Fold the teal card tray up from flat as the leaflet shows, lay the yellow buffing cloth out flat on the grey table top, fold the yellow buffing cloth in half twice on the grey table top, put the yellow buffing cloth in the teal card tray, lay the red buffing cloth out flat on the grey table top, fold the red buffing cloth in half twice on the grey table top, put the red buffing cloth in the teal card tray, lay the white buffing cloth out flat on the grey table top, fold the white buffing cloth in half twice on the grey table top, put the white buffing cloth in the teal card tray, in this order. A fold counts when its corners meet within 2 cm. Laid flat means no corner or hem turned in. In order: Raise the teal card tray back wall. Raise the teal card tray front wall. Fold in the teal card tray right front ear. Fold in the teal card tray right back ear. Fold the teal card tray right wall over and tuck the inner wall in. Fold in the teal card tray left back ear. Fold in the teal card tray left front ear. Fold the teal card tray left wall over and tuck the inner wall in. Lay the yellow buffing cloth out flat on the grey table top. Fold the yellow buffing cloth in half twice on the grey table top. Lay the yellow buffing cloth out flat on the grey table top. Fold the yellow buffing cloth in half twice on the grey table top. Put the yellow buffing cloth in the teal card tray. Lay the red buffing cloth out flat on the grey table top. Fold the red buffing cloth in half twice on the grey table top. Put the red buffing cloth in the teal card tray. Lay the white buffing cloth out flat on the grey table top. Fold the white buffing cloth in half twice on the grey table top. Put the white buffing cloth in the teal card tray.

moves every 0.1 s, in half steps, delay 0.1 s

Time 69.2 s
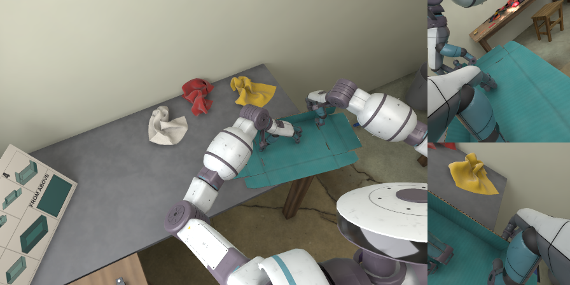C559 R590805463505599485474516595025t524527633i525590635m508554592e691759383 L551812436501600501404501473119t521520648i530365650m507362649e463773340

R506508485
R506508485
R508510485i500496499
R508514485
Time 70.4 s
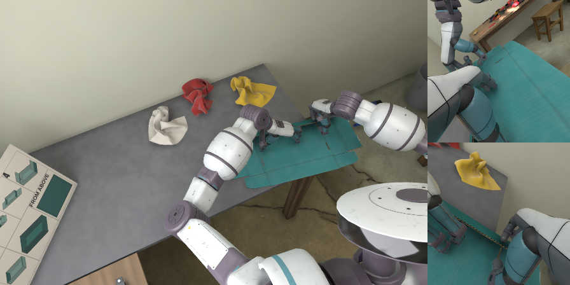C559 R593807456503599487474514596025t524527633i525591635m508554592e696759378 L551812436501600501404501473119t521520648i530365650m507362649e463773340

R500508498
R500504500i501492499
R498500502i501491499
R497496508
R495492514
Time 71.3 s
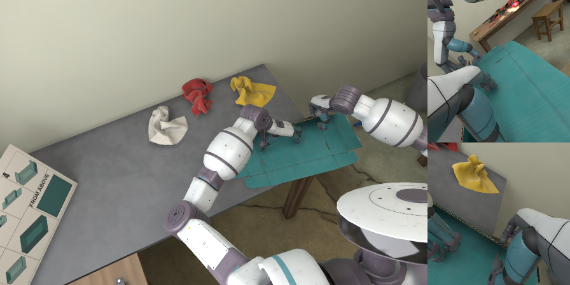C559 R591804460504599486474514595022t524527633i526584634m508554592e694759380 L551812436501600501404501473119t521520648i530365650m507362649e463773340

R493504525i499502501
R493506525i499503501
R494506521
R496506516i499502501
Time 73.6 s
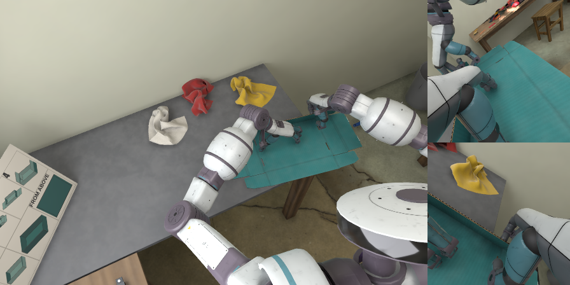C559 R591805461504599488474513596025t524527633i525590635m508554592e693759381 L551812436501600501404501473119t521520648i530365650m507362649e463773340

R506516481
R508518481
R508520479i500497499
R506522481i500496499
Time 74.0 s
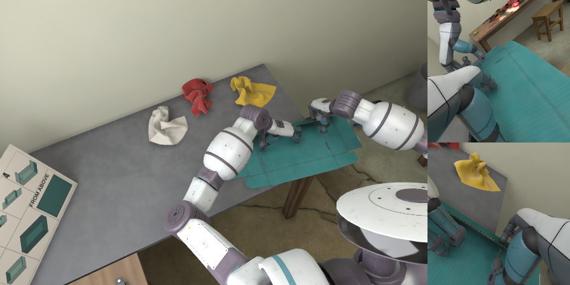C559 R592807456504599487474513596025t524527633i524591636m508554592e696759379 L551812436501600501404501473119t521520648i530365650m507362649e463773340

R506526483
R506530483i501492499
R506532485i501491499
R503532486i501490500
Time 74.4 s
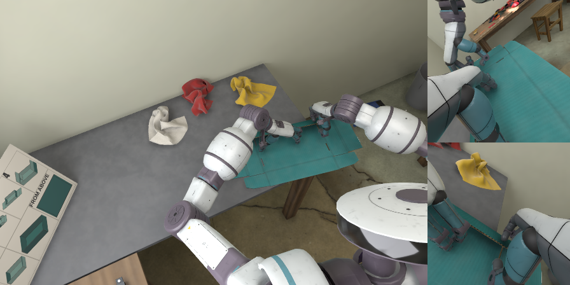C559 R593809454503599489474511596027t524527633i524594634m508554592e698760376 L551812436501600501404501474119t521520648i530365650m508362649e463773340

Ri501489500
R503528490
Ri501488500
Ri501487500
R503524490492500495500i502486500
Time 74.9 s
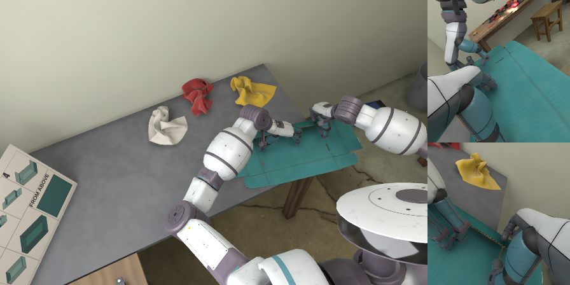C559 R593809454502599490474511596027t524527633i524593634m508554592e698760376 L551812436501600501404501474119t521520648i530365650m508362649e463773340

R503520488488498495500i502485500
R501512494488498495500
R498506504i501488500
R495504514
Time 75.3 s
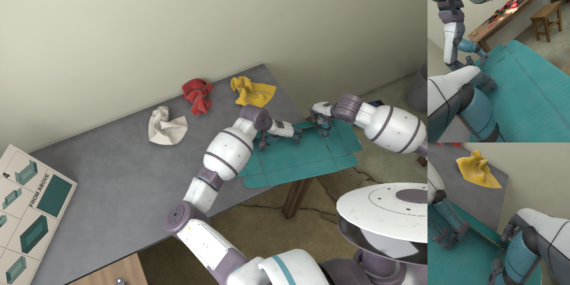C559 R593808453504599486475514596025t524527633i525590636m508554592e697760377 L551812435501600501403502474119t521521648i530365650m510362649e463773340

R492502523
R491502529i501493498
R489502533i500497498
R488502535i500501499
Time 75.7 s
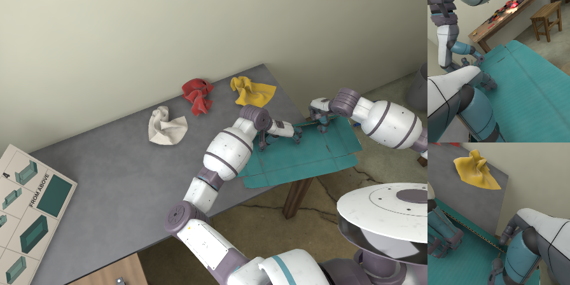C559 R592807458505599485474516595019t524527633i526580634m508554592e694760380 L551812435501600502403502474119t521521648i530365650m509362649e463773340

R491502533i499504500e482494516
R493496527i499505501
R496488520i499507501m500501502
R499482510
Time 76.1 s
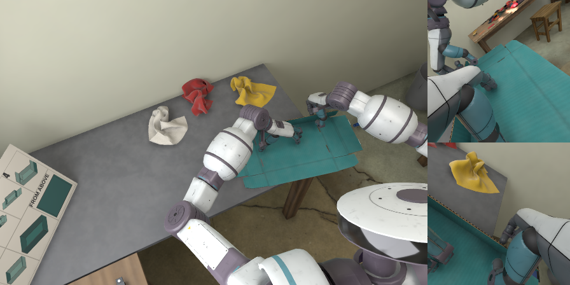C559 R590806463505599484474517595022t524527633i525584635m508554592e690759383 L551812435501600502403502474119t521521648i530365650m510362649e463773340

R502476500
R503478494i500501500
R503484494
R500490498
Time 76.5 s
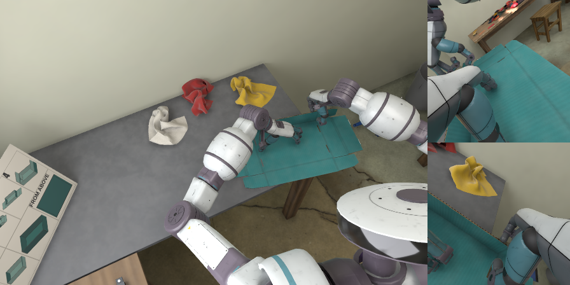C559 R591801463505599485474516595025t524527633i525590635m508555593e691758384 L551812435501600502403502474119t521521648i530365650m509362649e463773340

hold
hold
hold
R500490504
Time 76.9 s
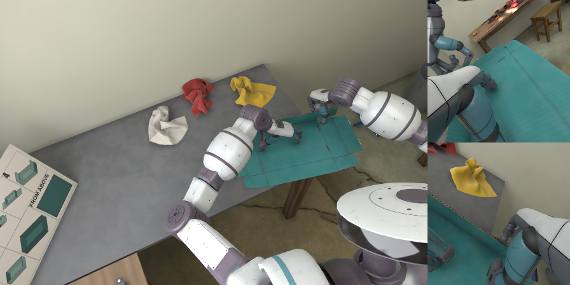C559 R591799462505599484474516595025t524527633i525590635m508555593e691757384 L551812435501600501403502474119t521521648i530365650m510362649e463773340

R500474500
R502466482506500503500
R506474458514500503500
R514488439521502506500
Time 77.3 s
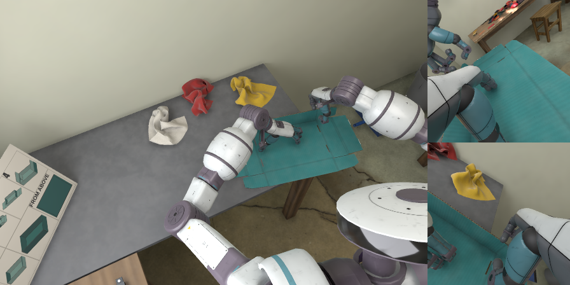C559 R591793458504599489474511596024t524527633i525589635m508555593e695755382 L551812436501600501403502474119t521521648i530365650m510362649e463773340

R518498427525502507500e570492443
R518504419527502509500
R517506417527502509500
R514508419527502509500
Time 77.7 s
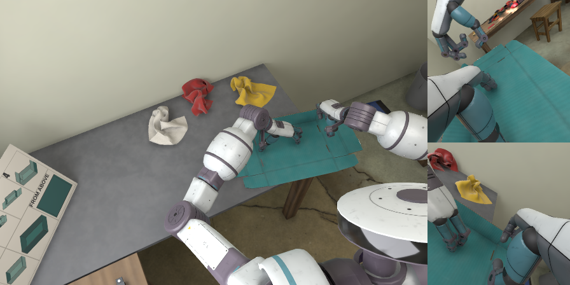C559 R595792442498599510476490596024t524527633i525589635m508555593e710754369 L551812436501600501403502474119t521521648i530365650m509362649e463773340

R514512421527502507500e555490439
R516524423525502507500
R520538428523502506500
R519548434521500506500
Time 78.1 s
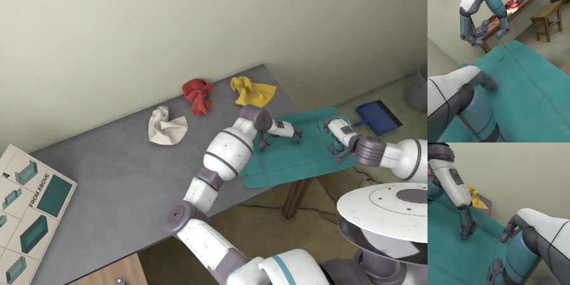C559 R597794427494596527478472593024t524527633i525589635m508555593e718753359 L551812436501600501403502474119t521521648i530365650m509362649e463773340

R517554437522500504500
R515556437522500504500e524510444
R514556439522500504500
R513556451518500504500
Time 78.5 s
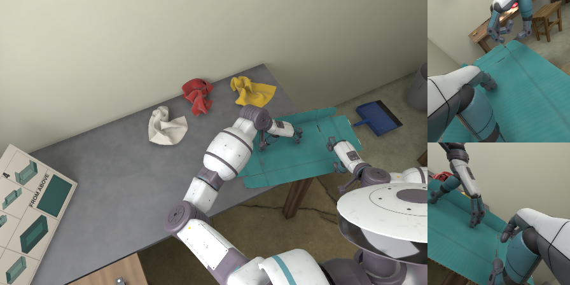C559 R601803414490590543479456587024t524527633i525589635m508555593e724754346 L551812436501600501403502474119t521521648i530365650m509362649e463773340

R510556465512500503500
R506556481
R503552494502500500500
R500542502e494514495
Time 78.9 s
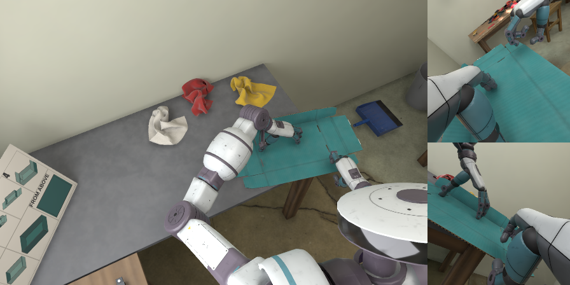C559 R602814407488586550480449584024t524527633i525589635m508555593e726757337 L551812435501600502403502474119t521521648i530365650m509362649e463773340

R500530504
R500516504
R502508504
hold
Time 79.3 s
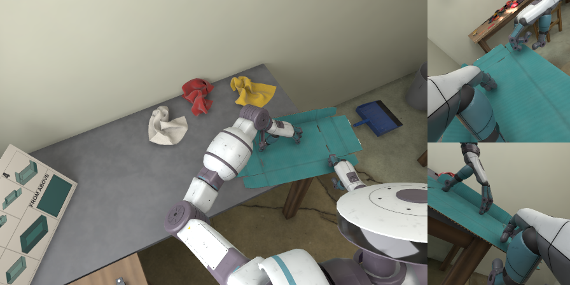C559 R602818406488586550480449583024t524527633i525589635m508555593e725760336 L551812436501600502403502474119t521521648i530365650m509362649e463773340

hold
R499502506
R499502512502500500500
R498502518
R498502522504502500500
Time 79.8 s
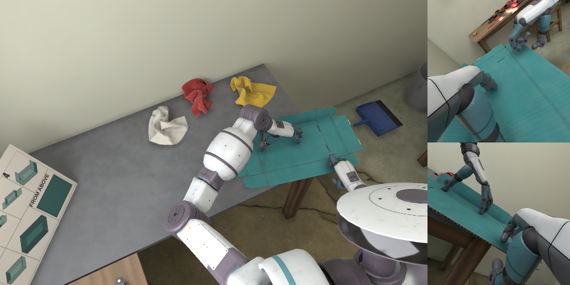C559 R602818407488585551480448583024t524527633i525589635m508555593e725760336 L551812436501600502403502474119t521521648i530365650m509362649e463773340

R498502522
R496502522502500500500
R496502524
R496502524
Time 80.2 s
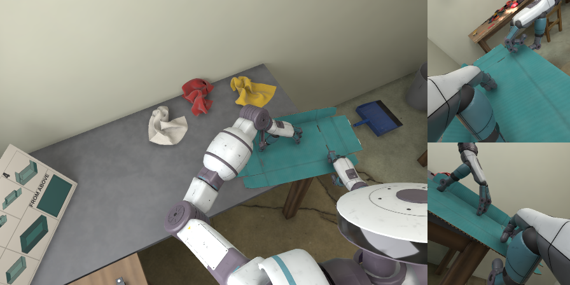C559 R602818411488584553481446582024t524527633i525589635m508555593e724761337 L551812436501600502403502474119t521521648i530365650m509362649e463773340

R496500522
R496496518
R497490512
R499486508
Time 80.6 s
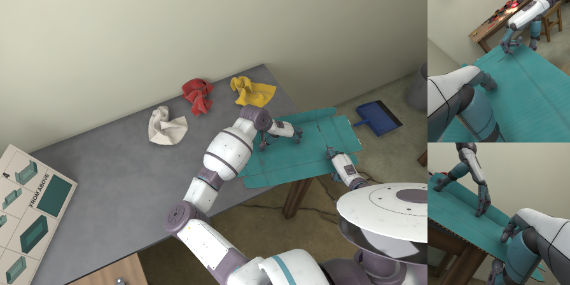C559 R601817415488584553481446582024t524527633i525589635m508555593e723762338 L551812436501600502403502474119t521521648i530365650m509362649e463773340

R499482506
R499480506t500501499
R497480508
R497480510496500500500t500502498e501486514
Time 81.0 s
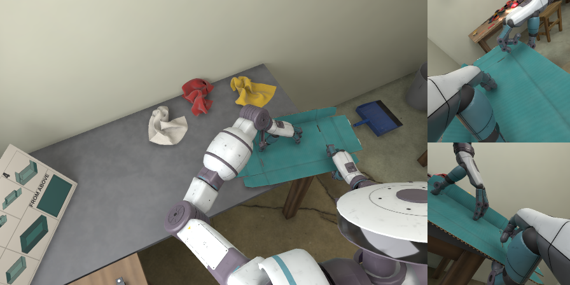C559 R601814416488584553481446582026t524526634i525589635m508555593e724760339 L551812436501600501403502474119t521521648i530365650m509362649e463773340

R497478512494500499500t500503498
R497476514492500499500 L496532500
R494478516490500499500 L496534500
R494480517488502497500t501504497
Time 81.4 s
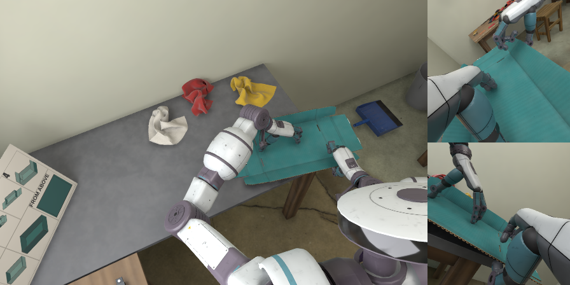C559 R601810417488585551480448583026t524525634i525589635m508555593e724758342 L552812436501600501404502474119t521521648i530365650m509362649e463773340

R494482519486502497500
R494484521486500497500
R494484523486500497500t502505497
R494484523486500497500
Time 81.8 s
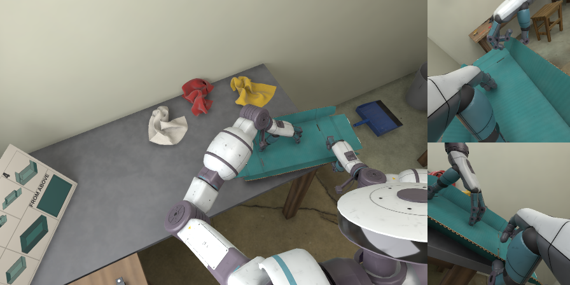C559 R600807420490589544480455587026t523526634i525589635m508555593e723757345 L552812436501600501404502474119t521521648i530365650m508362649e464773340

R493486525486500497500
R493490525486500497500
R493492527486502497500t501505497
R493494529486502497500
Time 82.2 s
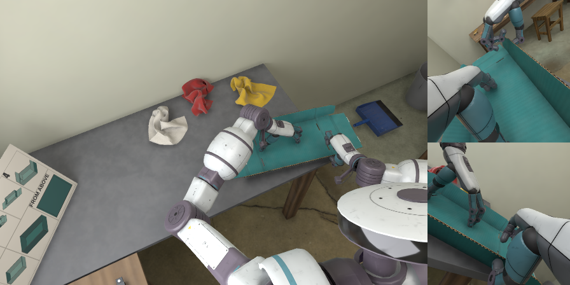C559 R599805424492593536478463590025t524527633i525589635m508555593e721756350 L552812436501600501404501473119t521520648i530365650m507362649e464773340

R491496529486500499500
R491498529486500499500e485496529
R491502529486500497500
R491506529488500497500
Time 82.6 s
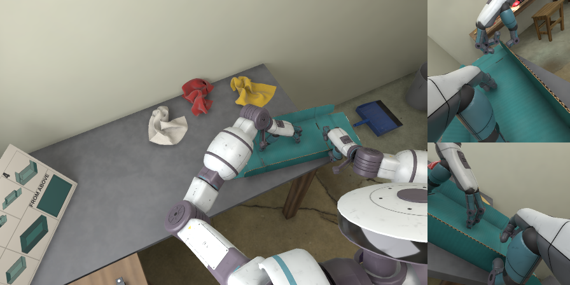C559 R598804428494596528478471593024t524528633i525589635m508555593e719756354 L552812436501600502404501473119t521520648i530365650m505361649e464773340

R493508529488500497500
R495510530488502497500t501503499
R495512528488502497500t501502499
R493514525488500497500t500502500
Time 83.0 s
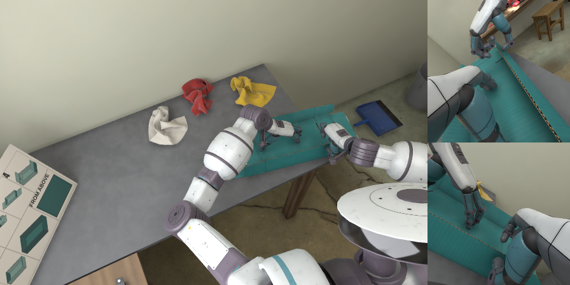C559 R597805432496598520478480595023t525529632i525589635m508555593e715756359 L551812436501600502404501473119t521520648i530365650m505361649e464773340

R496512522490500499500
R496510518494500499500t500501500
R497508512
Rt500501500
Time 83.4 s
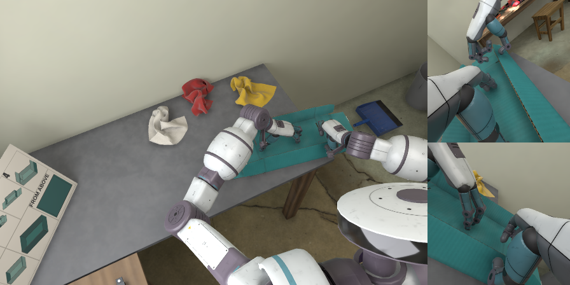C559 R596807435497599514478486596023t525529632i525589635m508555593e713757362 L551812436501600502404501473119t521520648i530365650m505361649e464773340

hold
hold
R501508508498500500500t500500501
R501508510
R503508512498498498500
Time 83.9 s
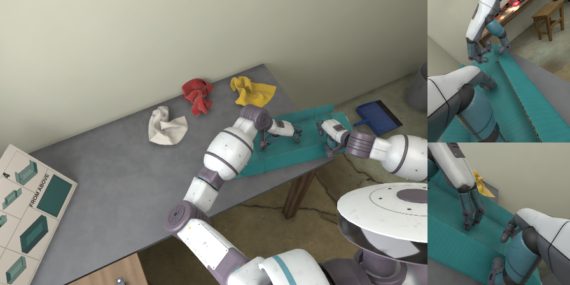C559 R596807436497599513478486596023t525528633i525589635m508555593e713757362 L551812436501600502404501473119t521520648i530365650m505361649e464773340

R503508512500496498500t499500500
R503508512
R503508512500498500500
R503508512t498501500
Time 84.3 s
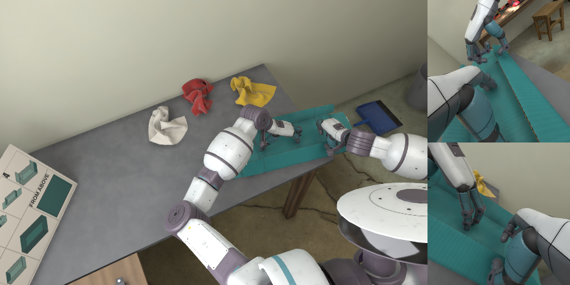C559 R596807437497599513476486596025t525527633i525589635m508555593e713757362 L551812436501600502404501473119t521520648i530365650m505361649e464773340

R503510514500496500500
R500504504500500500500t497502499
R502504502500500500500
R502506504
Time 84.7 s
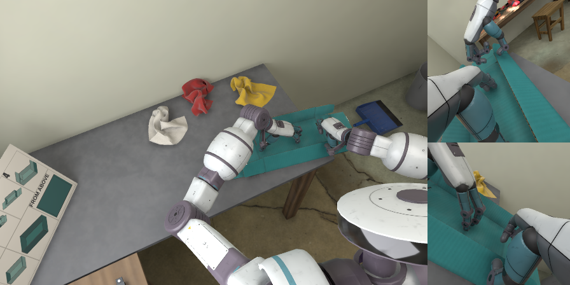C559 R596807437497599513475486596025t525526634i525589635m508555593e713757362 L551812436501600502404501472119t521520648i530365650m505361649e464773340

hold
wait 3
R503506506t499502500
hold
R503508506
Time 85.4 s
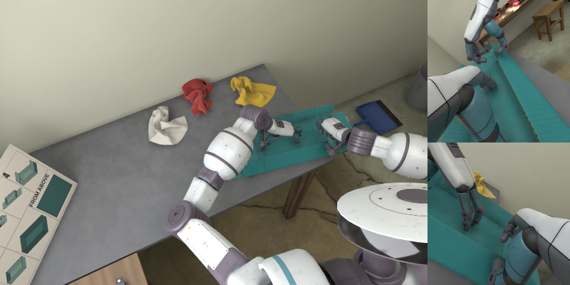C559 R596807437497599513475486596024t524527633i525589635m508555593e713756362 L551812436501600502404501472119t521520648i530365650m505361649e464773340

Rt500501500
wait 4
Rt500501501
hold
hold
hold
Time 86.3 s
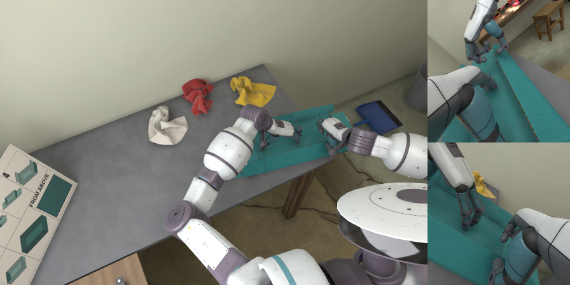C559 R597806437497599513474486596024t524527633i525589635m508555593e713756362 L551812436501600502404501473119t521520648i530365650m505361649e464773340

hold
hold
hold
hold
hold
Rt500501500
hold
hold
hold
hold
Rt500500501
hold
hold
hold
hold
Rt499500500
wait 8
Rt500500501
hold
hold
hold
hold
hold
hold
hold
R499510506498498500500
R497512508
R497514510500498500500
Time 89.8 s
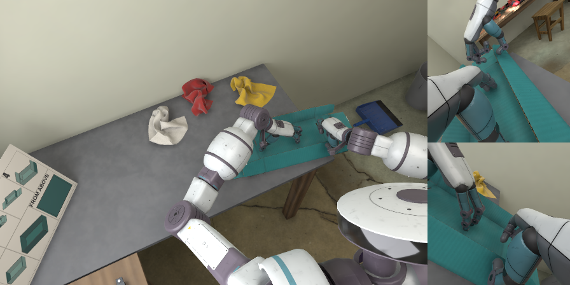C559 R597807438497599513474487596024t524527633i525589635m508555593e713756362 L551812436501600502404501473119t521520648i530365650m505361649e464773340

R499516512t500501501
R499516512
R501518514
hold
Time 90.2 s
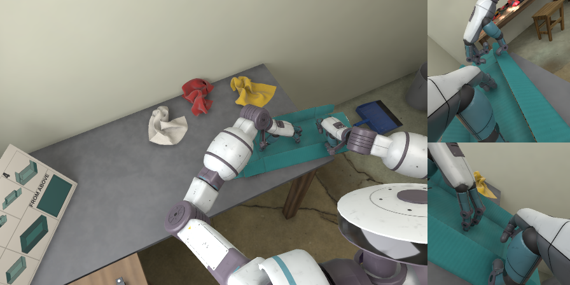C559 R596807438496599513473487595025t523526634i525589635m508555593e713756362 L551812436501600502404501472119t520519648i530365650m505361649e464773340

L496536498
hold
hold
R501510506t501503500
R502504500
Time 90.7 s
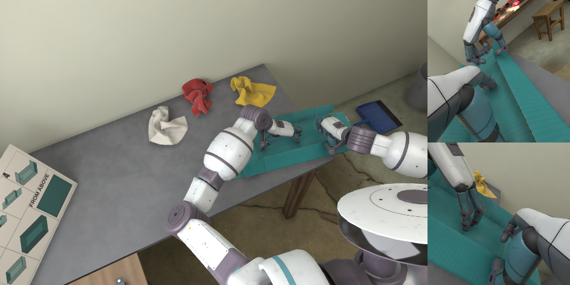C559 R596807438496599513473487595025t524526634i525589635m508555593e713756362 L551812436501600502404501472119t520519648i530365650m505361649e464773340

R505498492
R506494485
R508494477
R509498473t500502500
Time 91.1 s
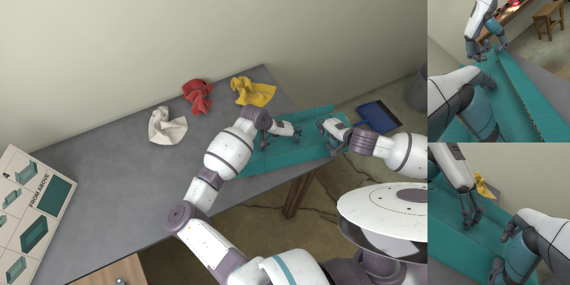C559 R597805436496599513473486595023t524528633i525589635m508555593e714755361 L551812436501600502404501473119t521520648i530365650m506361649e463773340

R509504473
R509508473t500501500
R509502475
R508494479t500499500
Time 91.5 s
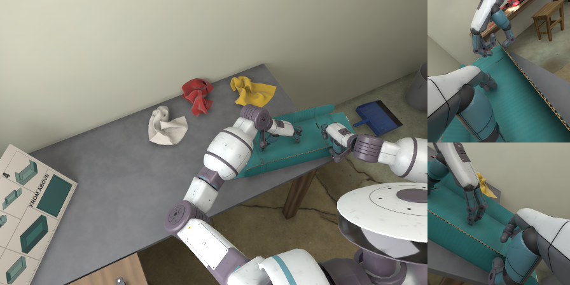C559 R599805429496599513473486595022t524529633i525589635m508555593e718753358 L551812436501600502404501473119t521520648i530365650m506361649e464773340

R509484489
R510478497
R512474505t500499500e514470503
R511472509
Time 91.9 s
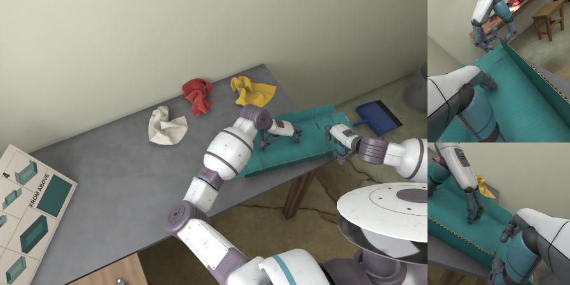C559 R601801426496599514473486595023t524528633i525589635m508555593e721750357 L551812436501600502404501473119t521520648i530365650m506361649e464773340

R509478509
R505486507
R504494504
hold
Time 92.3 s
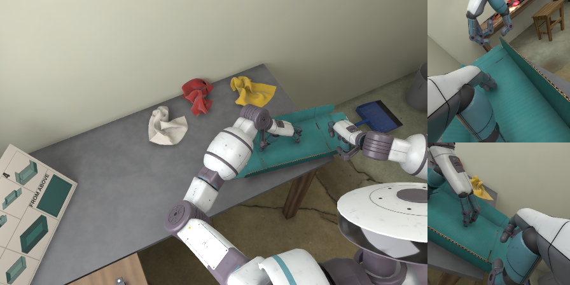C559 R603796427496599513473486595024t524528633i525589635m508555593e722745357 L551812436501600502404501473119t521520648i530365650m506361649e464773340

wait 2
Rt500499501i500502502
Rt500493509i499510512m499501513
Rt501479519i501525519m498514539
Rt500471517i503531514m497550555
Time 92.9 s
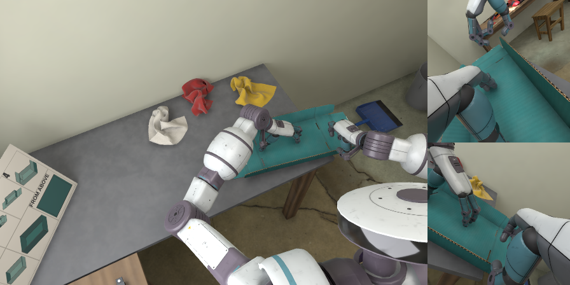C559 R603796427496599513473486595033t524523640i524597645m508554603e723745357 L551812436501600502404501473119t521520648i530365650m506361649e464773340

Rt498469507i505524505m498565543
R500502504t497481500i504511500m500550518
Ri503505500m501525502
Rt499496499i501503499m500514499
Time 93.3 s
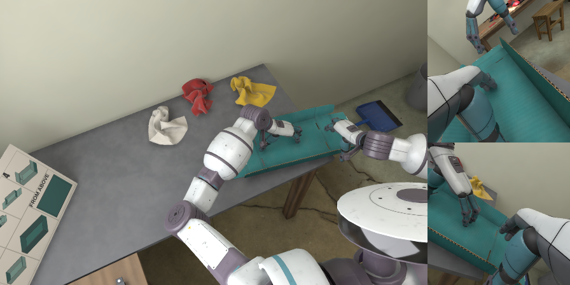C559 R603796427496599513473486595114t522489652i529627654m506619655e723745357 L551812436501600502404501473119t521520648i530365650m506361649e464773340

hold
hold
hold
R511502509504500500500
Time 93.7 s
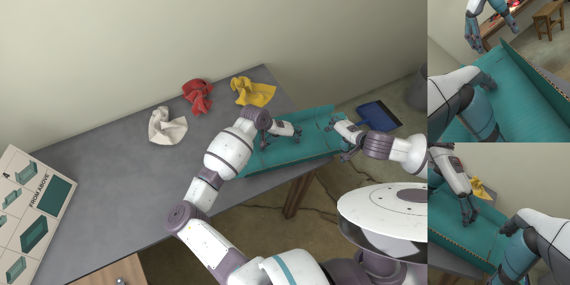C559 R603796427496599513473486595119t522486652i530625655m506630654e723745357 L551812436501600502404501473119t521520648i530365650m506361649e464773340

R523502514510500503500
R538498518516500506500
R548496521517500506500
R552494523521500506500
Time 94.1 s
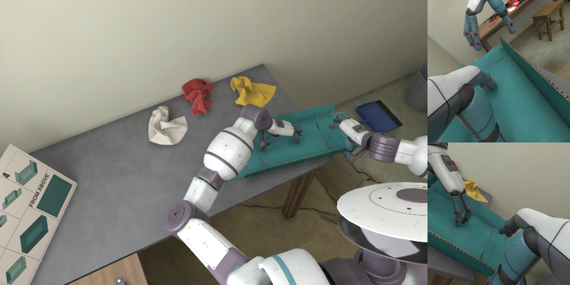C559 R609795430494597521474478594119t522486652i530625655m506630654e727740354 L551812436501600501404501473119t521520648i530365650m506361649e464773340

R548498523521500506500
R540508522516500506500
R530518523510500503500
R515530526506500501500
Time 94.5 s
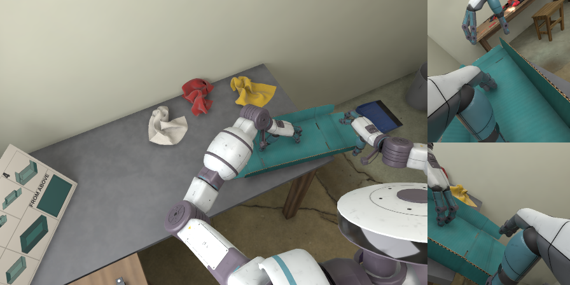C559 R619794434490594534475465590119t522486652i530625655m506630654e734729347 L551812436501600502404501473119t521520648i530365650m506361649e464773340

R505534529
R499526530
R497512532
R496502534
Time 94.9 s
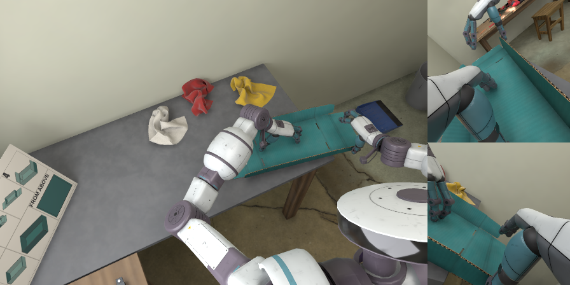C559 R620799440490593536475463589119t522486652i530625655m506630654e733732346 L551812436501600502404501473119t521520648i530365650m506361649e464773340

R493498533e490512515
R489498533
R487498531
R485498529
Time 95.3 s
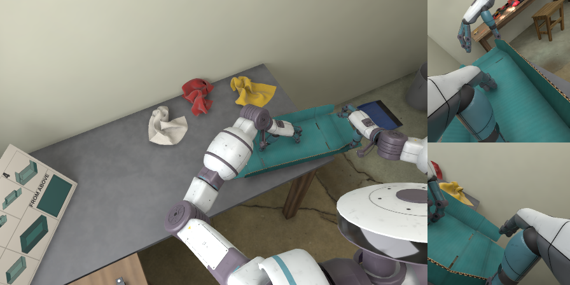C559 R618798446490593536475463589119t522486651i530625655m506630654e730736350 L551812436501600502404501473119t521520648i530365650m506361649e463773340

R483498528t499501500
R481500528
R479500526
R475500526
